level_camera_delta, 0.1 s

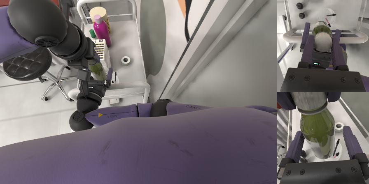R -135 365 219, 9 18 98, 100 0 -9, 68. L -138 290 214, -1 94 34, 100 0 2, 29. Camera 1264, 0 93 36, 100 0 0

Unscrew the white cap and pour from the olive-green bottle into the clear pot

R500500500 L501500501500500500472
